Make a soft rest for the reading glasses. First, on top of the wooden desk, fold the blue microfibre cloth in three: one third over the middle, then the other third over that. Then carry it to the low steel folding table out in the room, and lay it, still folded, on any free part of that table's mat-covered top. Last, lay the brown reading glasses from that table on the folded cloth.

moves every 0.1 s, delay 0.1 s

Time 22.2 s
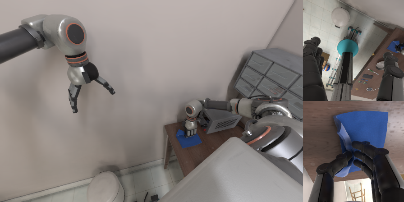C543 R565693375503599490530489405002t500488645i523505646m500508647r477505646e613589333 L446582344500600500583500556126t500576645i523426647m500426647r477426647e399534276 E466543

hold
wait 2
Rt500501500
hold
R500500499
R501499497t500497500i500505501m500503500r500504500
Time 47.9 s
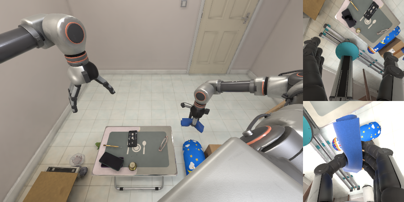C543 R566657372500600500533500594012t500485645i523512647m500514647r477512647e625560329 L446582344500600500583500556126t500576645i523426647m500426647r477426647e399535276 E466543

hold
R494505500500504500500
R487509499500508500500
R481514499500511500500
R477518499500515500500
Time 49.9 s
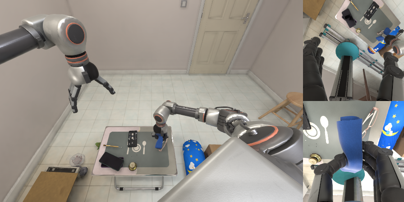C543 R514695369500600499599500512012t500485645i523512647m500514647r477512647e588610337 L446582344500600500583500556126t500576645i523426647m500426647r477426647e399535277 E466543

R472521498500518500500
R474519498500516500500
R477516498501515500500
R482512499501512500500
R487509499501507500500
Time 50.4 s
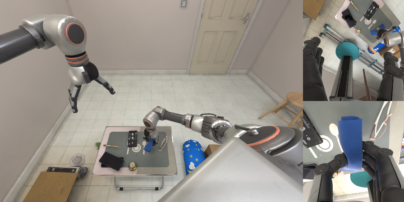C543 R500705368500600499598499480012t500485645i523512647m500514647r477512647e572619335 L446582344500600500583500556126t500576645i523426647m500426647r477426647e399535277 E466543

R494505499501503500500
hold
hold
hold
hold
R500501500
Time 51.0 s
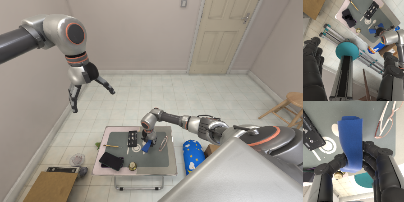C543 R498707368500600500597500475012t500485645i523512647m500514647r477512647e569621334 L446582344500600500583500556126t500576645i523426647m500426647r477426647e399535277 E466543

R500509500
R500519500
R500526500500501500500
R500529500
R500525500
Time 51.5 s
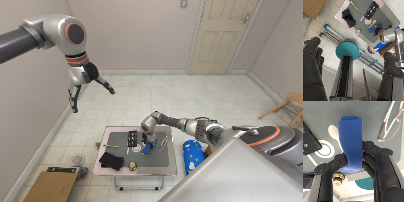C543 R498716368501600500597499475012t500485645i523512647m500514647r477512647e565623333 L446582344500600500583500556126t500576645i523426647m500426647r477426647e399535277 E466543

R500519500
R500515500
R500512500
R500511500
R500510500
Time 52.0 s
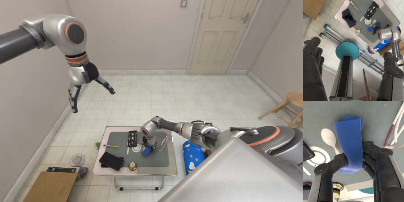C543 R498726368500600500597499475012t500485645i523512647m500514647r477512647e559626330 L446582344500600500583500556126t500576645i523426647m500426647r477426647e399535277 E466543

R500506500
hold
Rm500498499
hold
R500502500
Rt500496500i500504500m500503500r500505500
Rt500487500i500513500m500512500r500513500
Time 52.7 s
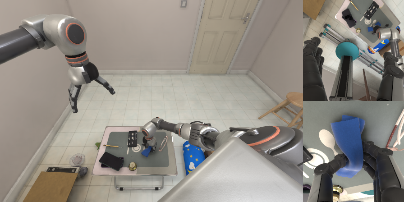C543 R498728368500600500597500475011t500485645i523512647m500514647r477512647e558626330 L446582344500600500583500556126t500576645i523426647m500426647r477426647e399535277 E466543

Rt500482500i500516500m500517500r500517500
Rt500483500i500516500m500515500r500516500
Rt500488500i500512500m500511500r500510500
Rt500494500i500509500m500507500
Rt500498500i500504500m500502500
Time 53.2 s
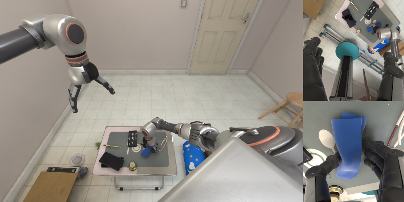C543 R498728368500600500597500475047t500467645i523531647m500532647r477531647e558626330 L446582344500600500583500556126t500576645i523426647m500426647r477426647e399535277 E466543

Ri500501500
Ri500499500m500499500
hold
Rm500499500
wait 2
R500499500
R500494500
R500488500
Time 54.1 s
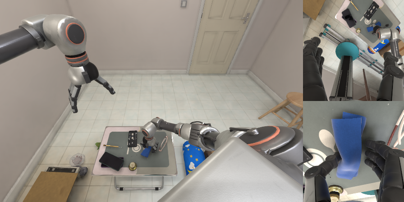C543 R498728368500600500597500475049t500466645i523533647m500532647r477532647e558626330 L446582344500600500583500556126t500576645i523426647m500426647r477426647e399535277 E466543

R500486500
R499485500
R498482501
R496480502500500501500
R490485502500500504500e505500500
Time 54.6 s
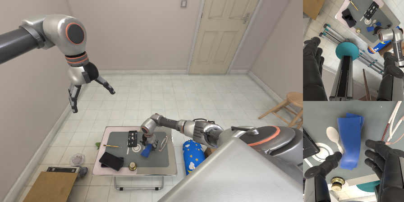C543 R497719368500600500597500475049t500466645i523533647m500532647r477532647e563624332 L446582344500600500583500556126t500576645i523426647m500426647r477426647e399535277 E466543

R486493504501499507500
R486501504502500507500
R489507504502500506500
R494513502501500504500
R497516500
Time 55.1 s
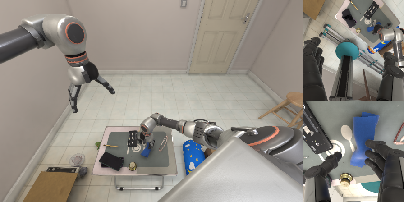C543 R491718370489599503596511475049t500466645i523533647m500532647r477532647e563625331 L446582344500600500583500556126t500576645i523426647m500426647r477426647e399535277 E466543

R499517499
R500515499
R500509498
R500503497
R499501495
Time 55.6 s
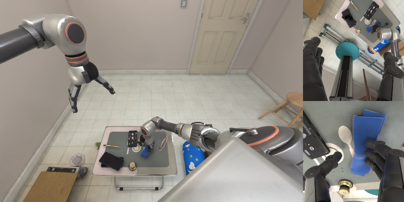C543 R490725369489599503596512475049t500466645i523532647m500532647r477532647e559627329 L446582344500600500583500556126t500576645i523426647m500426647r477426647e399535277 E466543

R499501495
R499501495
R499499496
R499490497
R501481500i500499500
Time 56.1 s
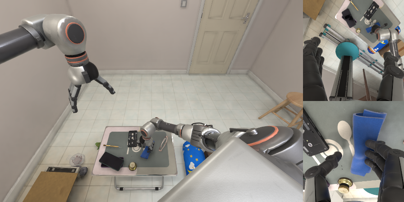C543 R489724367489599503596512475049t500466645i523532647m500532647r477532647e560627329 L446582344500600500583500556126t500576645i523426647m500426647r477426647e399535277 E466543

R510476505499501499500
R520476510499503498500
R532484515499506498500
R542494519498507497500i500501500
R545499521498507496500
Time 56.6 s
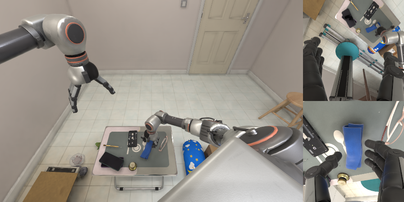C543 R501713372492600503595509469049t500466645i523532647m500532647r477532647e570622332 L446582344500600500583500556126t500576645i523426647m500426647r477426647e399535277 E466543

R544500521498507496500e517493501
R541499520498507496500
R537500517499506496500
R528500513499504497500
R520500509500503498500
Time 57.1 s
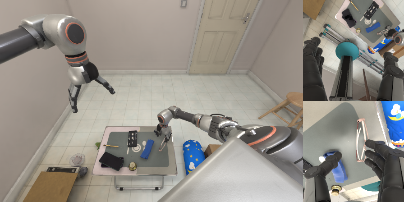C543 R524713382499600500590501457049t500466645i523532647m500532647r477532647e580618333 L446582344500600500583500556126t500576645i523426647m500426647r477426647e399535277 E466543

R510500505500502499500
hold
hold
hold
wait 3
R499500500
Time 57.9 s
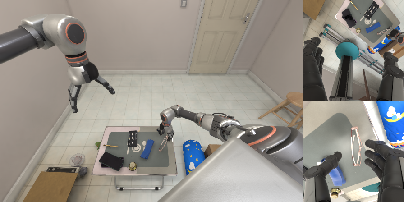C543 R527713384500600500589500455049t500466645i523532647m500532647r477532647e581617334 L446582344500600500583500556126t500576645i523426647m500426647r477426647e399535277 E466543

hold
hold
hold
R499507494
R497515488
R497518486500501500500
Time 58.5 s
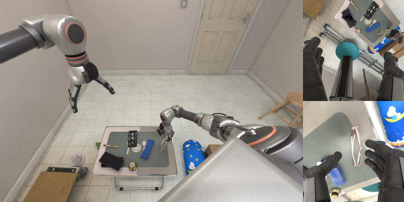C543 R527714383500600500589499455049t500466645i523532647m500532647r477532647e581618333 L446582344500600500583500556126t500576645i523426647m500426647r477426647e399535277 E466543

R497519487
R499519492
R499517497
R499515499
R500513500
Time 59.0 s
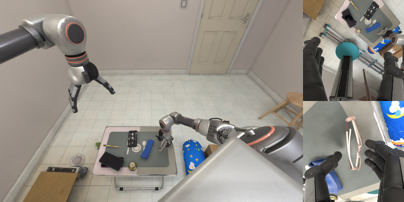C543 R526725378500600499589499454049t500466645i523532647m500532647r477532647e576622330 L446582344500600500583500556126t500576645i523426647m500426647r477426647e399535277 E466543

R500508499
hold
hold
hold
Rt500503500i500497500m500497500r500497500
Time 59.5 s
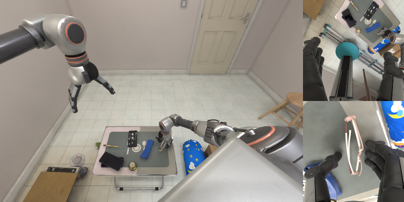C543 R526728378500600500589499454048t500466645i523532647m500532647r477531647e575623330 L446582344500600500583500556126t500576645i523426647m500426647r477426647e399535277 E466543

Rt500505500i500495500m500495500r500495500
Rm500495500
Rt500505500i500495500m500495500r500495500
Rt500505500i500495500m500495500r500495500
Rt500505500i500495500m500495500r500495500
Rt500505500i500495500m500495500r500495500
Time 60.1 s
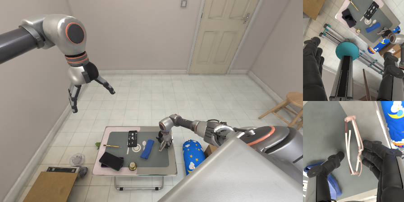C543 R526728378500600500589500454035t500472645i523525647m500525647r477525647e575623330 L446582344500600500583500556126t500576645i523426647m500426647r477426647e399535277 E466543

Rt500505500i500495500m500495500r500495500
Rt500505500i500495500m500495500r500495500
Rt500505500i500495500m500495500r500495500
Rt500499500i500498500m500495500r500495500
Rt500502500m500499500r500499500
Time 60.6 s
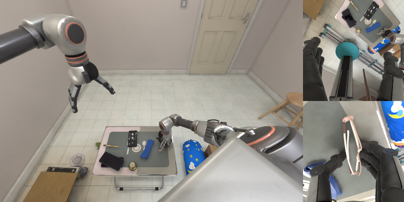C543 R526728378500600500589500454025t500476645i523520647m500519647r477518647e575623330 L446582344500600500583500556126t500576645i523426647m500426647r477426647e399535277 E466543

Rt500505498i500498499m500498499r500499499
Rt500508498i500497499
Rm500497499r500498499
Ri500497499
Rr500497499
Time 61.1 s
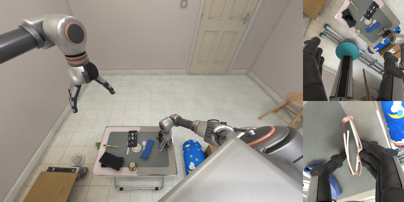C543 R526728378500600500589500454024t500477645i523520647m500519647r477519647e575623330 L446582344500600500583500556126t500576645i523426647m500426647r477426647e399535277 E466543

Ri500496499
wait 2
R500497500
R500493500
R501491501
R500490501
R499485500
